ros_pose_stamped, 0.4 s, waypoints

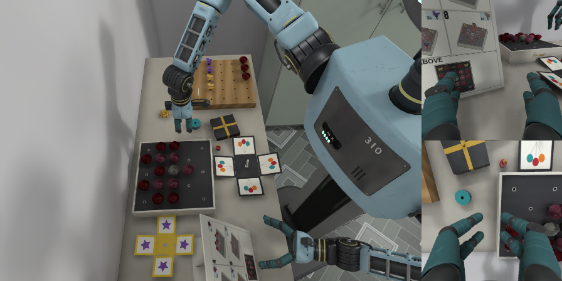R 366 -389 887, 1 1 -100, 34 94 1, 28, tips 19 -22 131, 19 22 131, -19 22 131, -19 -22 131. L 275 63 815, 80 -54 -26, -56 -83 0, 112, tips 19 66 131, 19 -66 131, -19 -66 131, -19 66 131. Base. Camera 483 142 1642, -20 -49 -85, -92 39 -1
right_pose: {position: {x: 0.3663, y: -0.3894, z: 0.8870}, orientation: {x: 0.173, y: 0.985, z: 0.004, w: 0.004}}
right_gripper: {position: 0.0278}
right_thumb: {thumb_x: 0.0185, thumb_y: -0.0219, thumb_z: 0.1313}
right_index: {index_x: 0.0186, index_y: 0.0222, index_z: 0.1313}
right_middle: {middle_x: -0.0186, middle_y: 0.0220, middle_z: 0.1311}
right_ring: {ring_x: -0.0186, ring_y: -0.0218, ring_z: 0.1307}
left_pose: {position: {x: 0.2748, y: 0.0632, z: 0.8155}, orientation: {x: 0.759, y: -0.233, z: 0.581, w: 0.179}}
left_gripper: {position: 0.1117}
left_thumb: {thumb_x: 0.0186, thumb_y: 0.0661, thumb_z: 0.1311}
left_index: {index_x: 0.0186, index_y: -0.0661, index_z: 0.1310}
left_middle: {middle_x: -0.0186, middle_y: -0.0661, middle_z: 0.1311}
left_ring: {ring_x: -0.0186, ring_y: 0.0661, ring_z: 0.1310}
base: {forward: 0.0000, left: 0.0000, turn_left: 0.000}

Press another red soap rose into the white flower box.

right_pose: {position: {x: 0.2198, y: -0.4686, z: 0.8848}, orientation: {x: 0.171, y: 0.985, z: 0.000, w: 0.002}}
right_gripper: {position: 0.0276}
right_index: {index_x: 0.0186, index_y: 0.0222, index_z: 0.1314}
right_middle: {middle_x: -0.0186, middle_y: 0.0217, middle_z: 0.1308}
right_ring: {ring_x: -0.0186, ring_y: -0.0214, ring_z: 0.1308}
left_pose: {position: {x: 0.2749, y: 0.0633, z: 0.8155}, orientation: {x: 0.759, y: -0.233, z: 0.581, w: 0.179}}
left_thumb: {thumb_x: 0.0186, thumb_y: 0.0661, thumb_z: 0.1310}
left_index: {index_x: 0.0186, index_y: -0.0662, index_z: 0.1310}
left_middle: {middle_x: -0.0186, middle_y: -0.0662, middle_z: 0.1310}
base: {forward: 0.0001, left: 0.0000, turn_left: 0.000}
